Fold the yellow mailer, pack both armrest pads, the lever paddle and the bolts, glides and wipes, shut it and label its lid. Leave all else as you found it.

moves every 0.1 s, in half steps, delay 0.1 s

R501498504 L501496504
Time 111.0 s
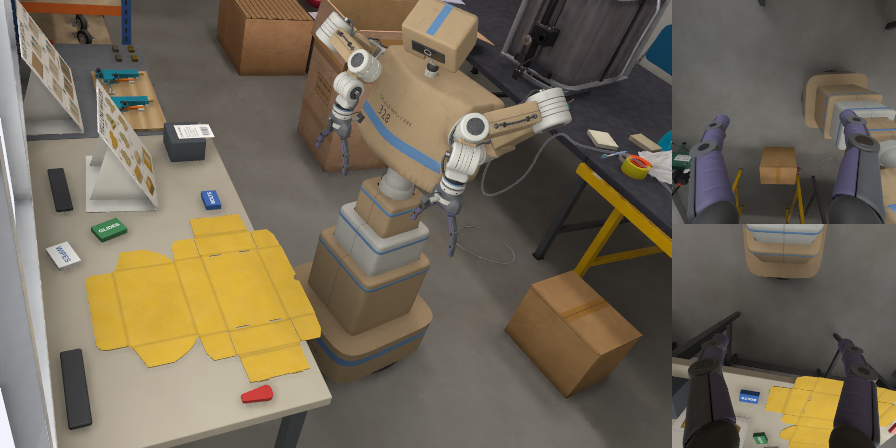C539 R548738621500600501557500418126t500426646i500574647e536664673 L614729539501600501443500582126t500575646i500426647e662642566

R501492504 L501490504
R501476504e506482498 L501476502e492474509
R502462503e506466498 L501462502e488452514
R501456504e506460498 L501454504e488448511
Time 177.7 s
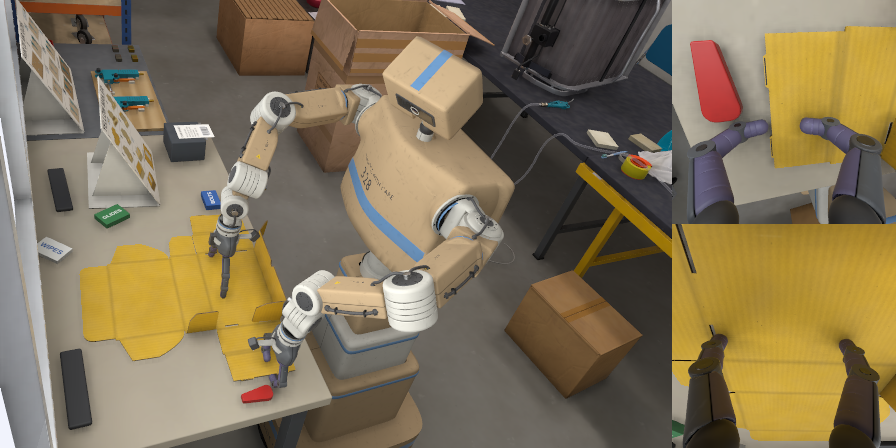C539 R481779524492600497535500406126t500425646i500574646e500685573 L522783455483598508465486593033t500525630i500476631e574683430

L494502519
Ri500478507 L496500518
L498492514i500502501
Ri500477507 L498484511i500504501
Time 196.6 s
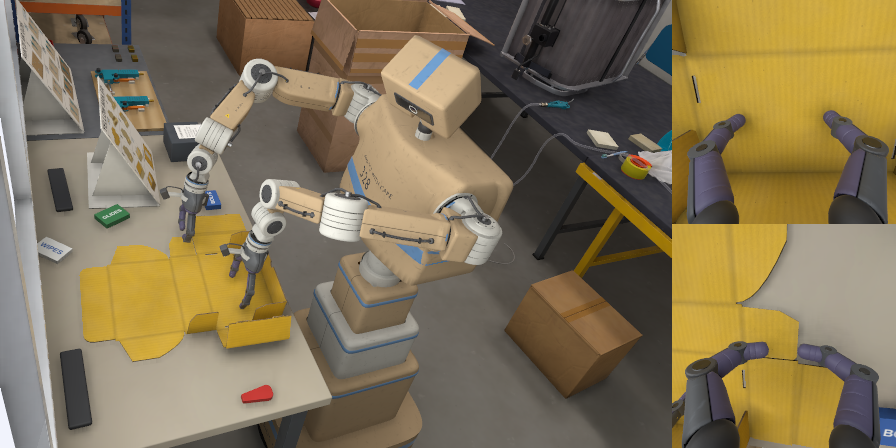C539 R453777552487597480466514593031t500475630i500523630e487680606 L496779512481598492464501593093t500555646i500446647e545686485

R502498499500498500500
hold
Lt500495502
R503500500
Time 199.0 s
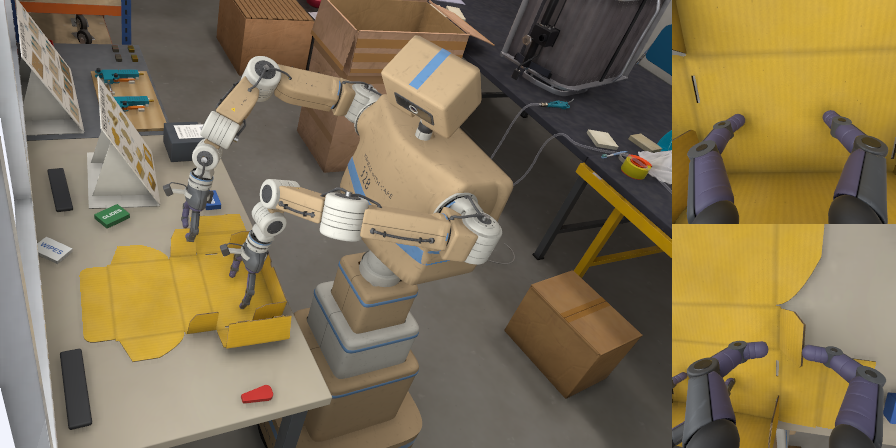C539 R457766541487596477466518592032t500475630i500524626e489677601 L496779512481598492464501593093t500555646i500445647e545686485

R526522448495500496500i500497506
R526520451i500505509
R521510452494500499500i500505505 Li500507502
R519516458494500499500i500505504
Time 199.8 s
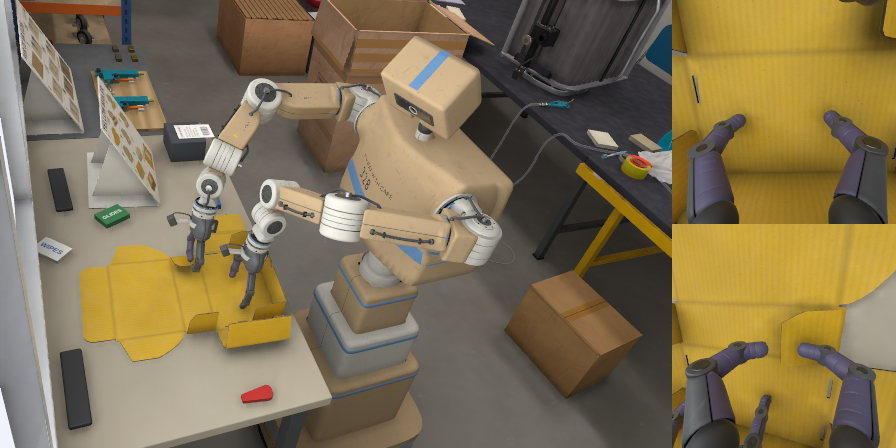C539 R464776522490595471467525591031t500475630i500523633e492685588 L496779511481598492464501593093t500555646i500446646e545686485

R502494503500500500500i500503499
R494466519502500503500 Li500507502
R490454533504500502500i500501499
R484458542506500501500 Lt500494501
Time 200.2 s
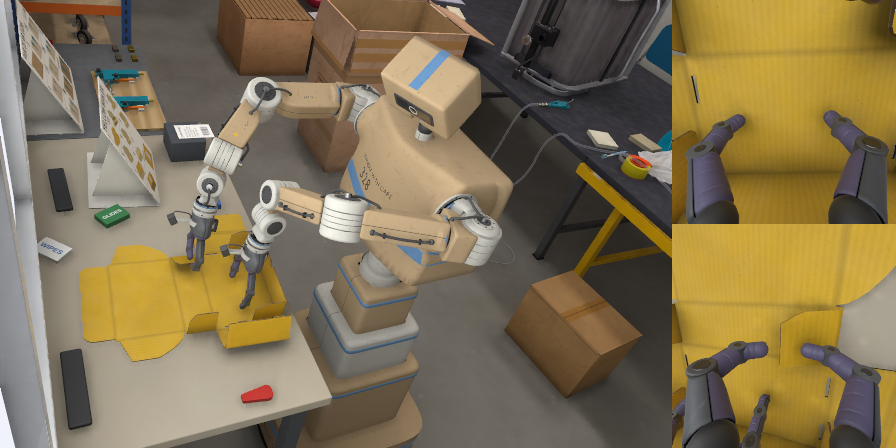C539 R464773524489595471466524591034t500475630i500526632e491685589 L496779511481598492464500593093t500555646i500446646e545686485

R481476552512500503500i500499499
R481492554516500505500 Lt500494501i500507503
R488498534511500504500
Ri500499500
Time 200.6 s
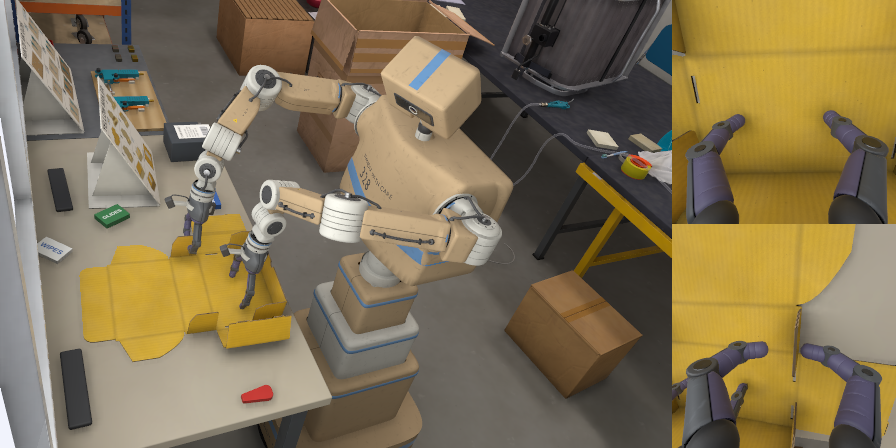C539 R459769535486597479466515593033t500475630i500526631e490679594 L496779512481598492464500593093t500555646i500445646e545686485

hold
Li500508502
hold
hold
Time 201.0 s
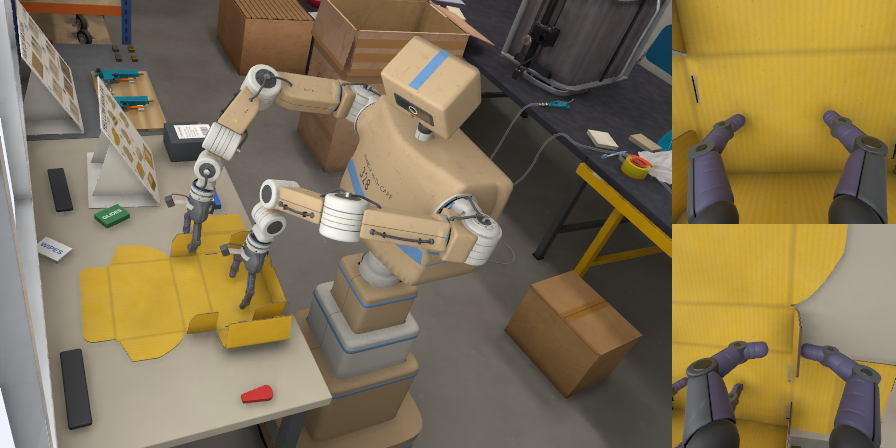C539 R459769536486597480466514593033t500475630i500525631e490679594 L496779512481598492464501593093t500555646i500445647e545686485

R498466517
R493440540502500499500
R493460570502500496500
R494490589502500496500
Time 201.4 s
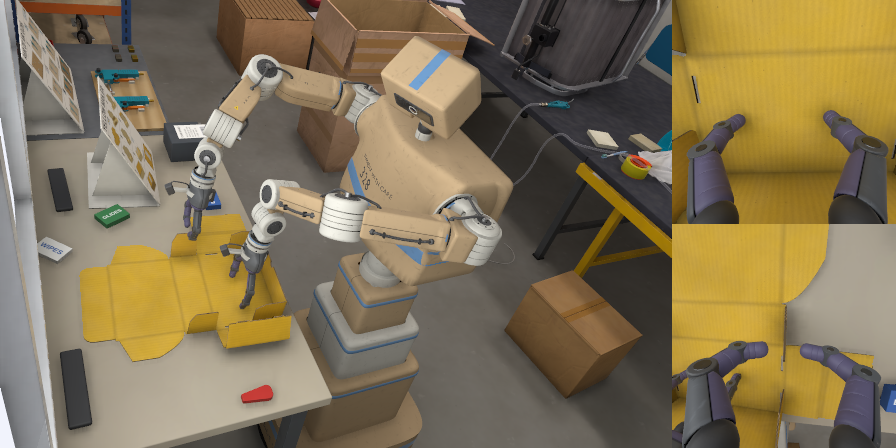C539 R458762542486597480466514593033t500475630i500525631e489674599 L496779512481598492464501593093t500555646i500446647e545686485

R493504600504500495500 Lt500493500
R493510600504498495500
R502524589
R513540578502500496500 Lt500494501
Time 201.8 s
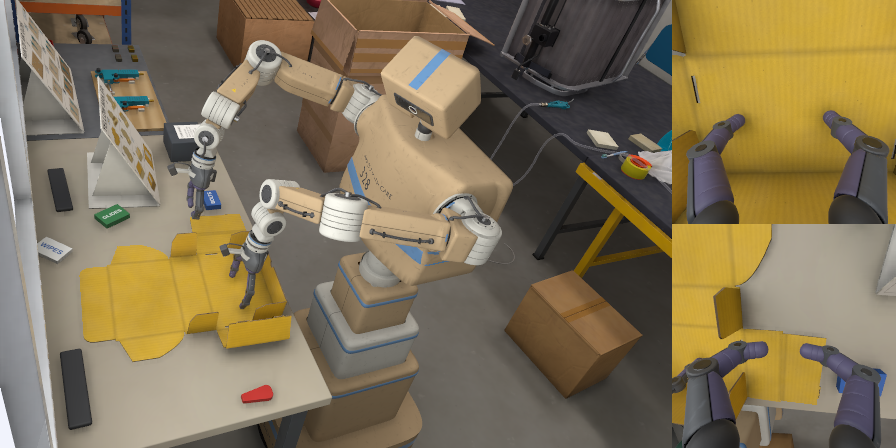C539 R456763561489598481466514593033t500475630i500525631e488673617 L496779512481598492464501593093t500555646i500445646e545686485

R521550562
R525552546e502522536
R520540530
R511520514
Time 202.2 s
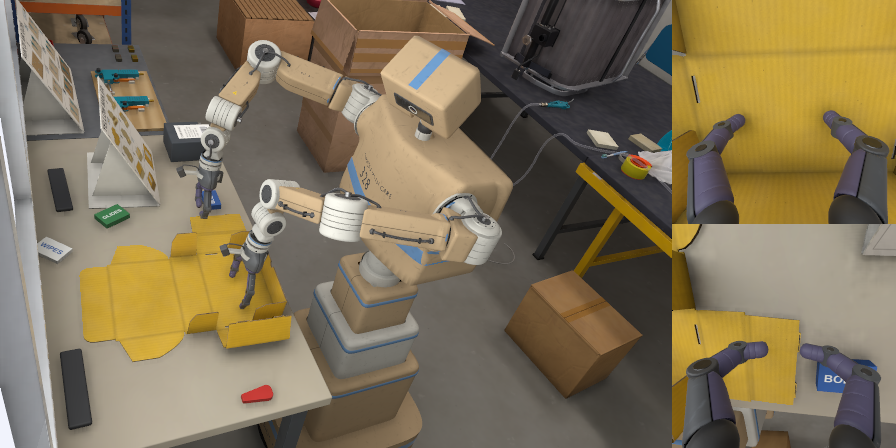C539 R461775576491598482466514593033t500475630i500525631e488678629 L496779512481598492464501593093t500555646i500445646e545686485

R508508507
R504502502 Li500508502
hold
hold
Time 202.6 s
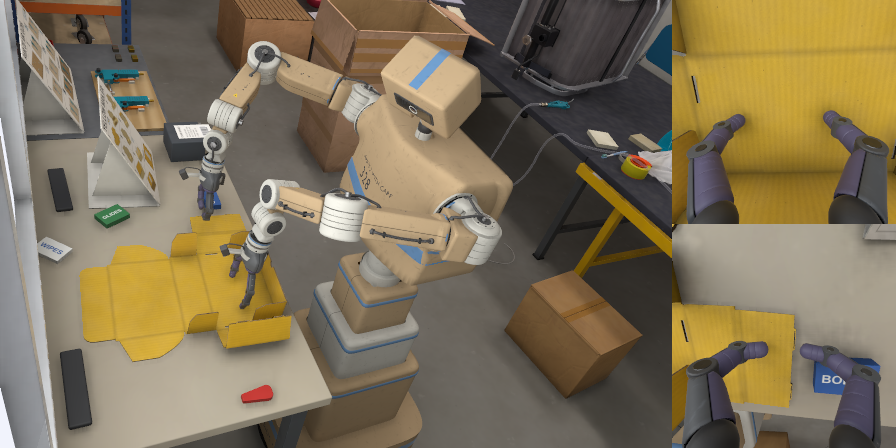C539 R462777578491598482466514593033t500475630i500525631e489679631 L496779512481598492464501593093t500555646i500445646e545686485

hold
R502510496
R501522494 Li500509502
R500522497
R502514499498500501500
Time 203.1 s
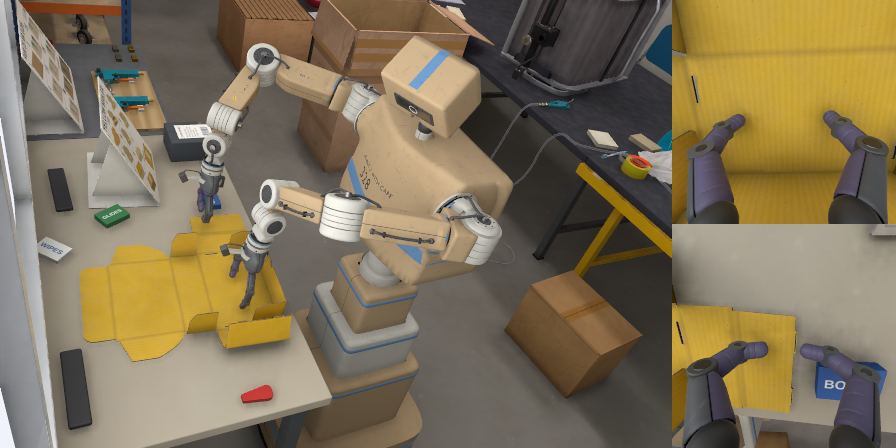C539 R462780577491598482466514593033t500475630i500525631e488681630 L496779512481598492464501593093t500555646i500445646e545686485

R506506491
R508500484 Lt500493502
R508498484
R506498485
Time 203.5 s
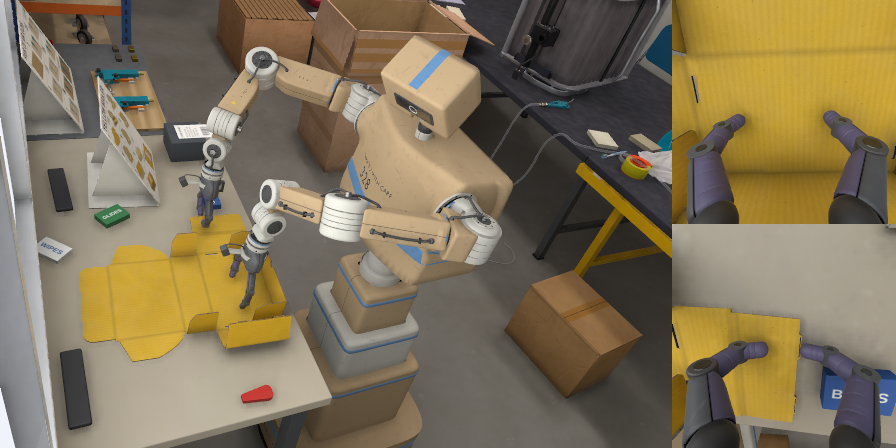C539 R462782576491598481466514593033t500475630i500525631e488683629 L496779512481598492464501593093t500555646i500446646e545686485

R506490488i500497500
R506482491
R506474491i500493498
R506468491i500491498 Lt500494500
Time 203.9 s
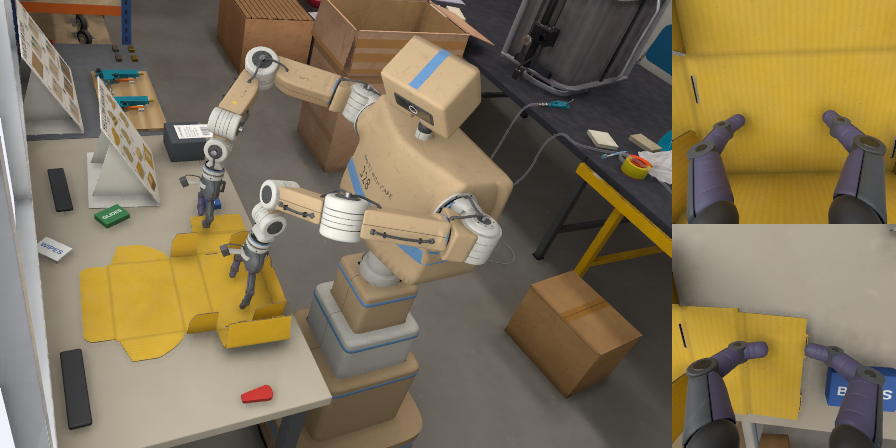C539 R463781574491598482466514593038t500475630i500530632e488682628 L496779512481598493464500593093t500554647i500445646e545686484

R508464484i500490497
R512464479i500489496
R513462470i500486495
R515464464i500485495 Li500510502
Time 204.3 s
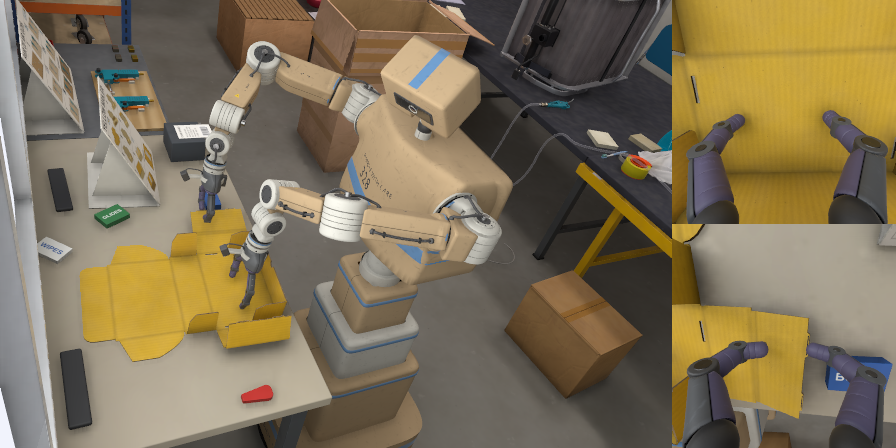C539 R463775573490598482466514593040t500475630i500532633e488678628 L496779512481598492464501593093t500554646i500445646e545686484

R519470456i500483494 Lt500495501
R524484452i500481494
R537506450492498496500i500479494
R551526452485500494500i500481498
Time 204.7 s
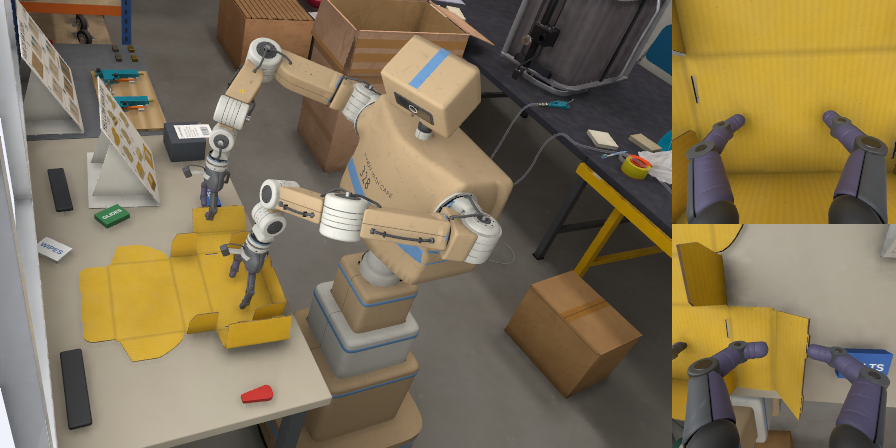C539 R465767566490598483466513593038t500475630i500530628e488674623 L496779512481598492464501593093t500554646i500445646e545686484

R550530460487500492500i500492504 Li500510502
R533512460489500496500i500500505
R526508461i500503504
R520512460494500499500i500505504
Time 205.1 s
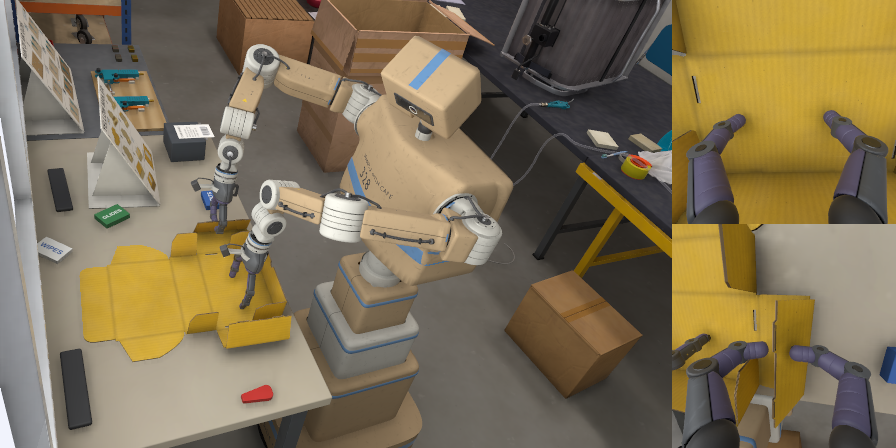C539 R473771558494597475466521592021t500475630i500513626e487678621 L496779511481598492464501593093t500555646i500446646e545686484

R514518465i500506503
R510522473496500498500i500505503
R509522478i500505502
R508520487497500500500i500504501 Li500509503
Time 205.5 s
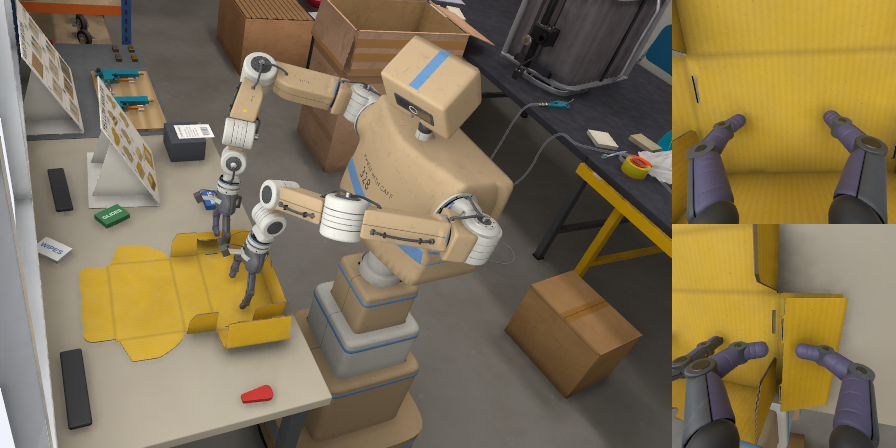C539 R477774550494596473466524591028t500475630i500520630e487682615 L496779511481598492464501593093t500555646i500446646e545686485

R505512494i500503500
R502500499i500503500
R497482510501500502500e502484506
R493468520i500503501e502472519
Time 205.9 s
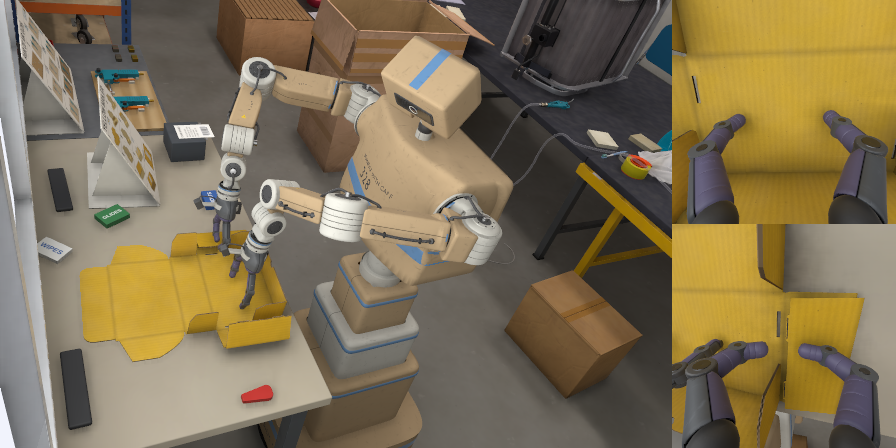C539 R478778547495596471466526591031t500475630i500523630e487684614 L496779512481598492464501593093t500555646i500446647e545686485

R490464530504500502500i500503501 Li500509502
R487468540506500501500
R487478542506500501500
R487488540504500502500
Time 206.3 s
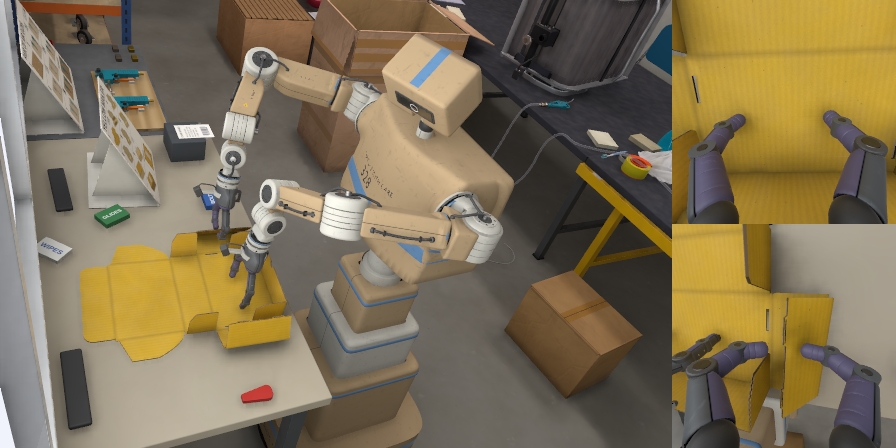C539 R475771554494596473466523591034t500475630i500526631e487678619 L496779512481598492464501593092t500555646i500446647e545686485

R494496525
Ri500499500 Li500509501
Ri500498499
hold
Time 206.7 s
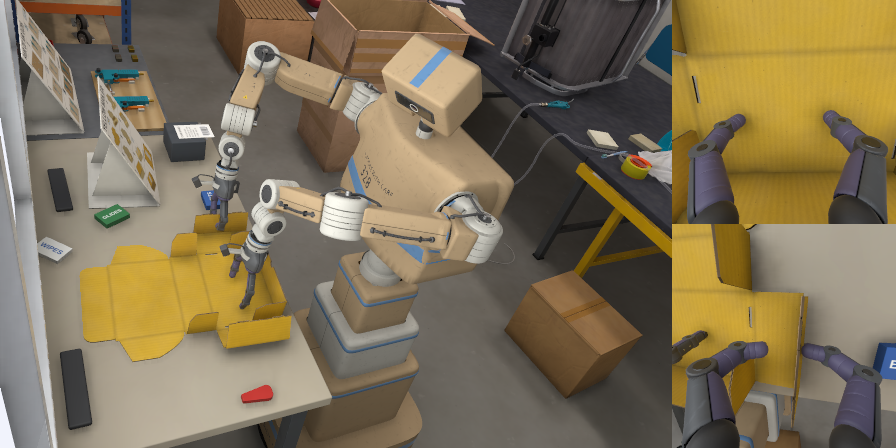C539 R473770560493597475466521592034t500475630i500526631e488677624 L496779512481598492464501593092t500555646i500446647e545686485

R500498500503500500500t500506500i500499499
R497502510510500503500t500511500 Lt500495500
R495508516518500507500t500511500
R493510520522500509500t500498499i500497499
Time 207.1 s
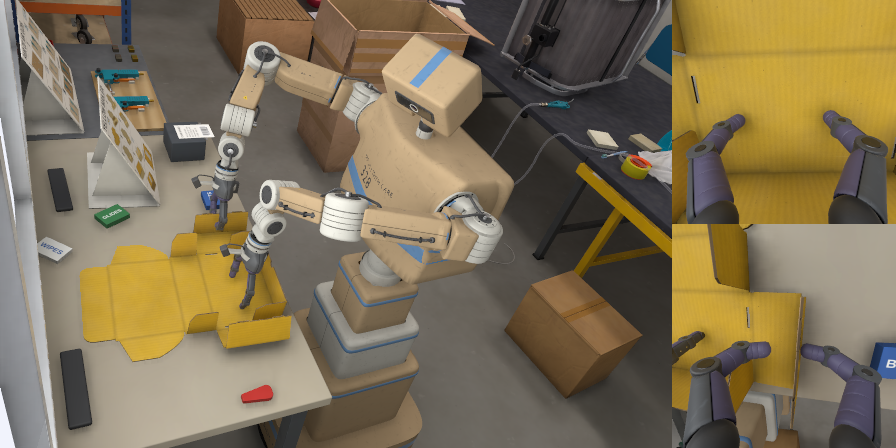C539 R473770561493597478466518592028t500480630i500525630e488676622 L496779512481598492464500593093t500555646i500445646e545686485

R493508520519500508500t500500497i500487495 Lt500495501
R497504512512502506500t500499500i500490500
Ri500490502
Rt500502502i500498503 Li500509503
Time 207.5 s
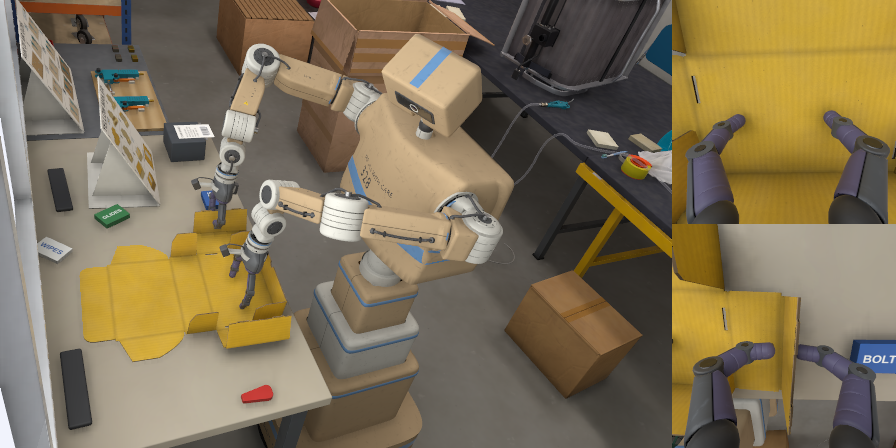C539 R471772565488599490465505594019t500483629i500519628e487675617 L496779511481598492464501593093t500555646i500446646e545686485

Rt500502501i500496501
Rt500503500i500495500
Rt500504500
Rt500504500i500500499
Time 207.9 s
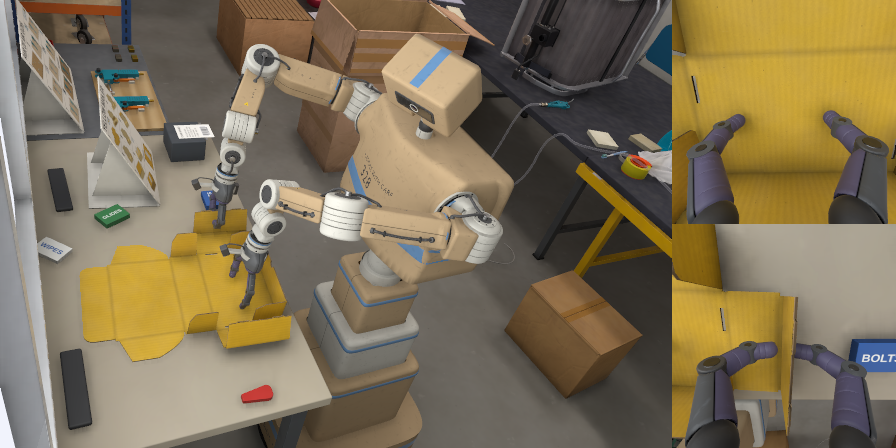C539 R471773565487599491466504594010t500485630i500512631e487675616 L496779512481598492464501593093t500555646i500446647e545686485

Rt500504500i500502500 Li500510502
Rt500504500
Rt500504499
Rt500504500
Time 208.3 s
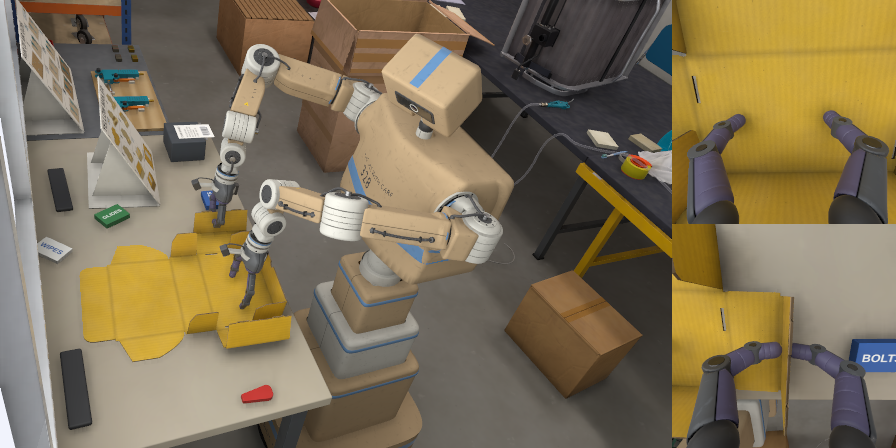C539 R471773565487599491466504594005t500490630i500512631e487675616 L496779512481598492464501593093t500555646i500446647e545686485

Rt500500499i500497499 Lt500495501
Rt500505496i500488494
R503494498503500500500t500502500i500495500
R506478485510500503500t500504498i500494497 Li500509502
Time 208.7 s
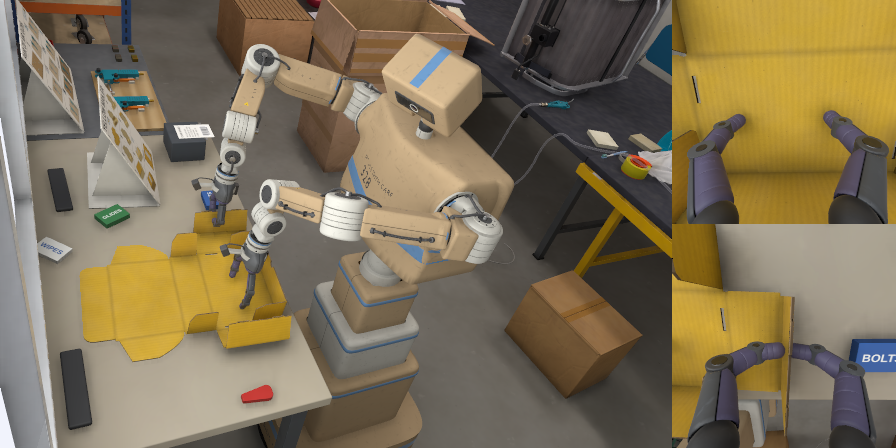C539 R471773565487599491466504594000t500493629i500510630e487675616 L496779511481598492464501593093t500555646i500446647e545686485

R510462470518500507500t500510493i500485490
R514458462522500509500t500516487i500476480
R516460458522500509500 Lt500495502
R518466457520500507500t500517487i500475480
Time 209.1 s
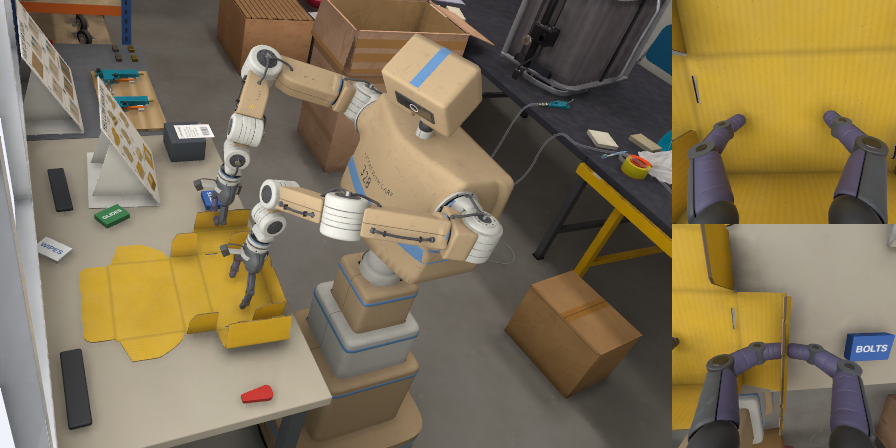C539 R473767561483599502466492594000t500494629i500510630e489671604 L496779511481598492464501593093t500555646i500446647e545686485

R518474457516500505500e534478415
R519480458514500505500i500474481e536478425 Lt500495501
R516486465509500506500e530490443
R506498491498500501500
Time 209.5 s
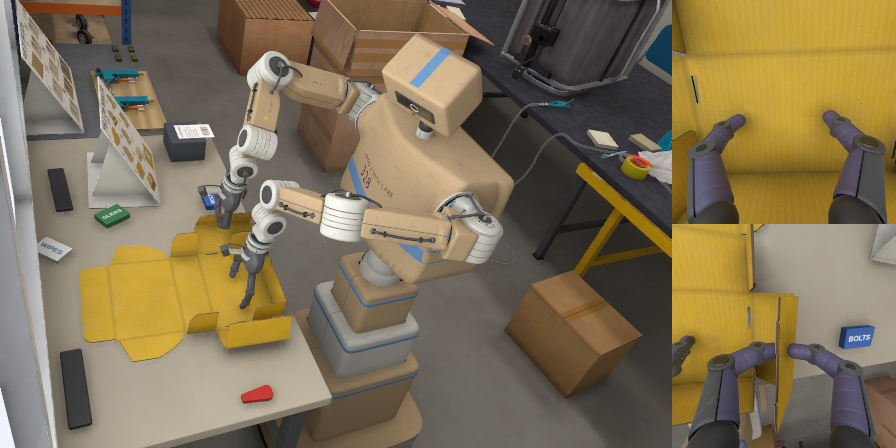C539 R475761554479597515466479592000t500494630i500511630e496666587 L496779512481598493464500593092t500555647i500446647e545686485

R496510518486500495500t500513489i500479486
R493516528480500493500t500505496i500492496 Lt500495500
R493516528477500490500t500499500i500501500
R496512521474500489500t500497500i500503500 Lt500496500
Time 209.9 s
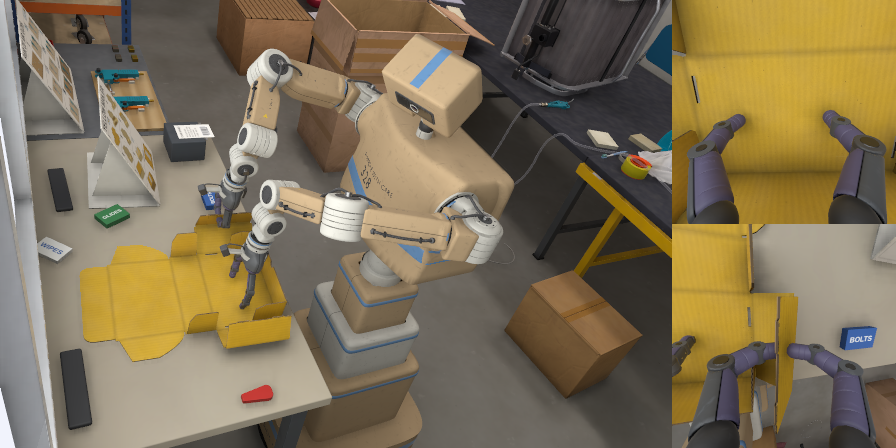C539 R475762555480597511466483592000t500494631i500511630e493666592 L496779512481598492464500593092t500555647i500446647e545686485

R496510515474500492500t500495500i500505500
R498504507484500495500t500482500i500515500
R500500503t500485500i500512500
hold
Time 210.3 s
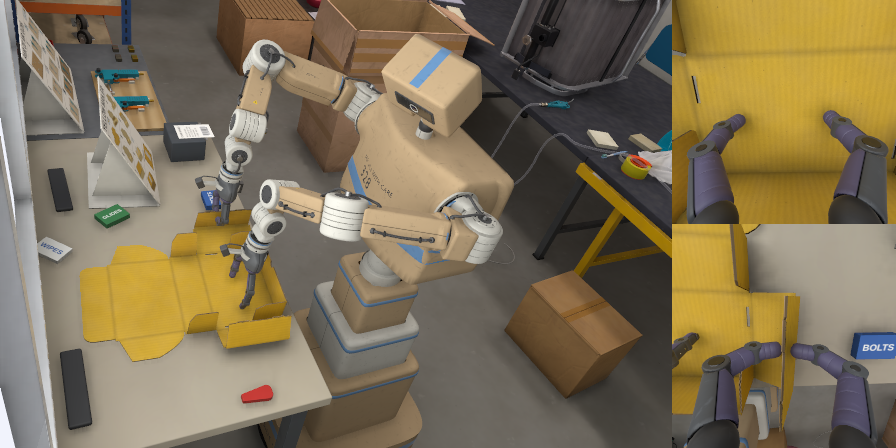C539 R474764559486599495465500594013t500487631i500517630e489668607 L496779512481598492464501593093t500555646i500446647e545686485

Rt500498499i500501500
Ri500498500 Lt500496501
hold
R499478496493500498500t500498500i500501500 L506512498
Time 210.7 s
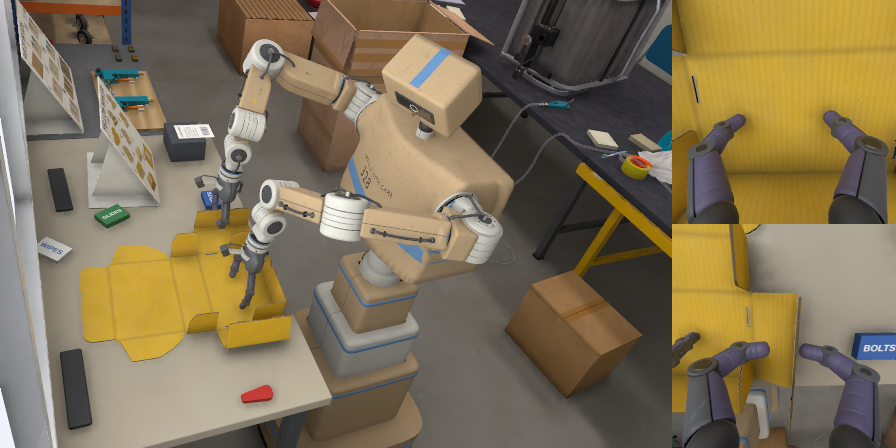C539 R474764559486599494465500594030t500477630i500523630e489668608 L496779511481598492464501593093t500555646i500446646e545686485

R497446490480500493500 L508496497503504500500
R497442490478500491500 L509488498e500498483
R502466496489500496500 Lt500499500i500506501e500518483
L506494498t500502499i500496499e501538484
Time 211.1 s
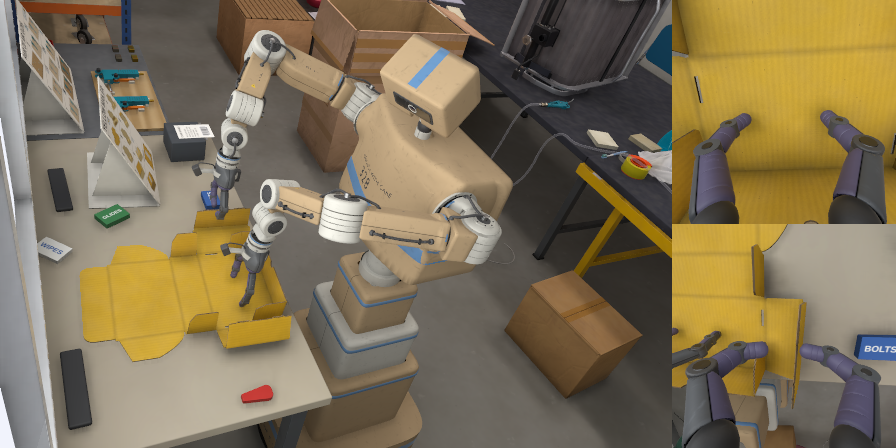C539 R473756557490598484465512593033t500475630i500525630e490665616 L497778511481598493465500594083t500552647i500452648e545685483

Lt500503499i500493498e502544489
Li500493498e502544496
R502498499 Le503540500
R484492479501500504500 L500498510t500513500i500486500
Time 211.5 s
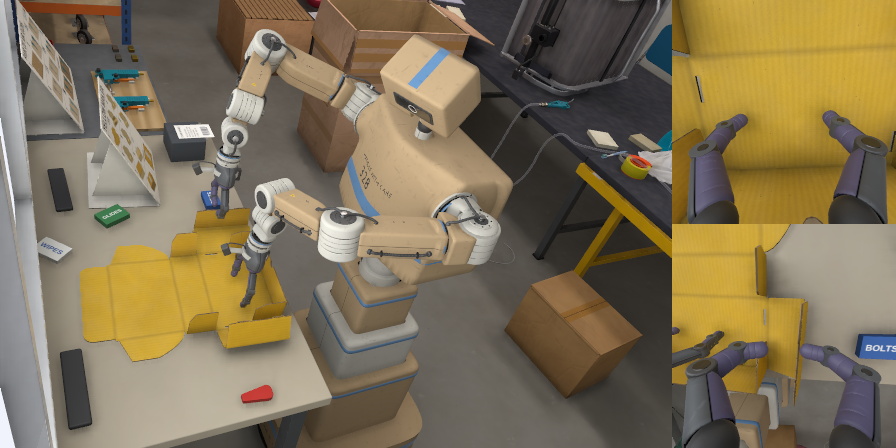C539 R473755557491598483465513593033t500475630i500525631e490665617 L497777511481598494466500594089t500554646i500448647e546693480

R463486450501502512500 L495498524t500511500i500485500
R453488438504502515500 L496502521t500510500i500488500
R453490438504500515500 L498508511t500505500
R467494452504500512500 L501508502
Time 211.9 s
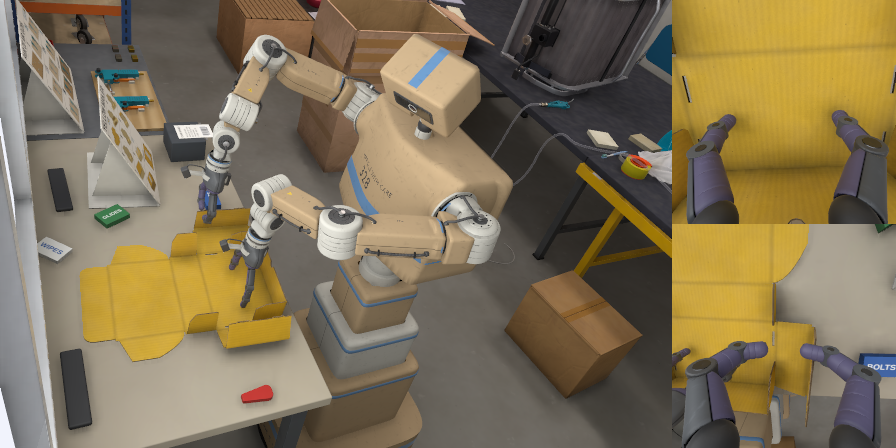C539 R464753547483597485465509593033t500475630i500525631e491664607 L496778515481598493466500594116t500566646i500433647e546696484

R480494470 Lt500501500
R490494487501502504500
hold
hold
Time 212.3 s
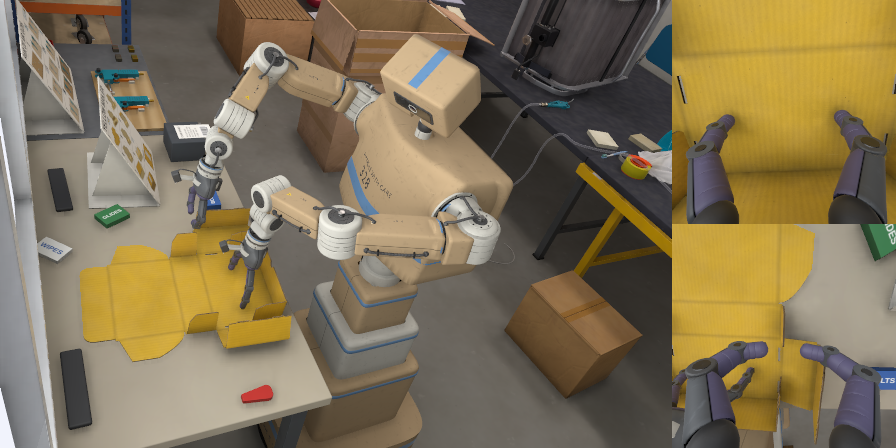C539 R460753541479597486466506594033t500475630i500525631e492665598 L496779515481598493466500594119t500568646i500433647e546696486

hold
hold
L509494488e501490484
L514492479e498482477
L514498485
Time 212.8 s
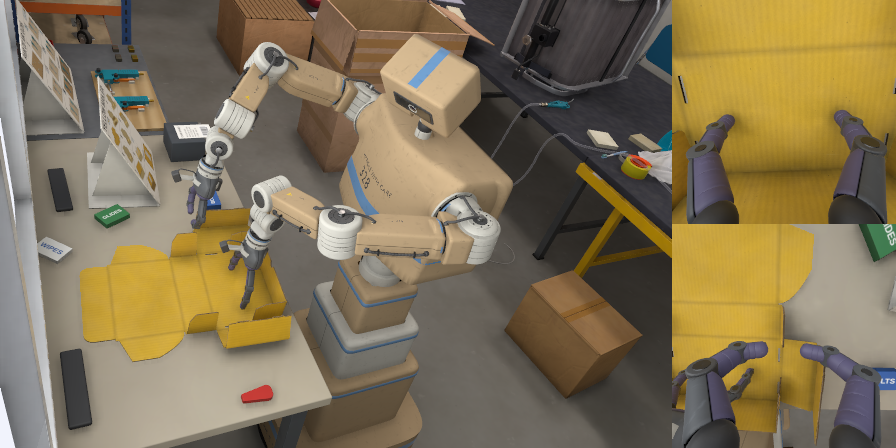C539 R459753541479597486466506594033t500475630i500525631e492665598 L496778514481598493466500594119t500568646i500433647e546696484

L508506497
L506518501
R503498500 L503524500
L504526499
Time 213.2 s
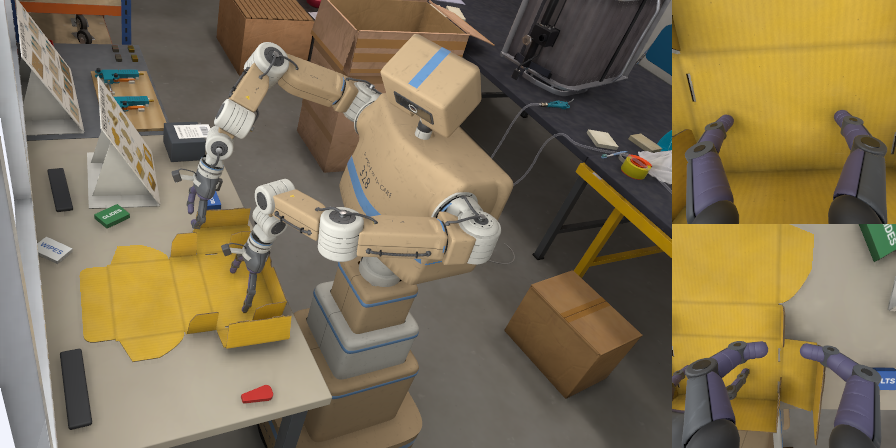C539 R460753541479597486466506594033t500475630i500525631e492665598 L497779513481598493466500594120t500568646i500431646e546695482

Li500502501
L503526498500500497500i500503501
hold
Li500504502
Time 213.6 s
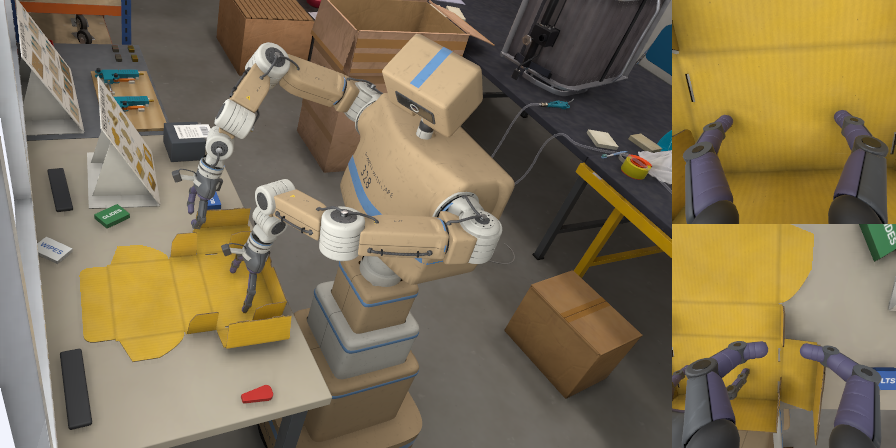C539 R460753541479597486466506594033t500475630i500525631e492665597 L497779513481598493466500594121t500568646i500431646e546695482

hold
Rt500494506i500505506 Li500505503
Rt500479515i500521515 Lt500500501
Rt500462516i500538516
Rt500460509i500542509 Li500506502
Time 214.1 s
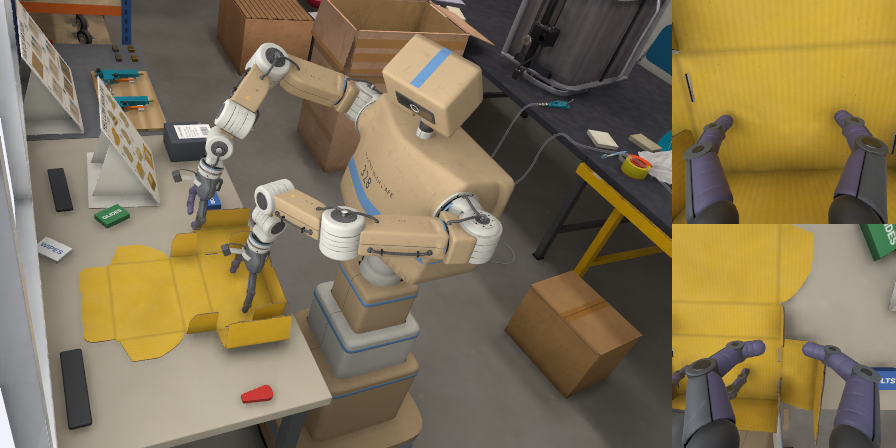C539 R460753541479597486466506594039t500472634i500528634e492665597 L497779513481598493466500594121t500568646i500431646e546695482

Ri500529502 Li500506502
Rt500486499i500514499
L504526499i500506503
Ri500501500 Li500507503
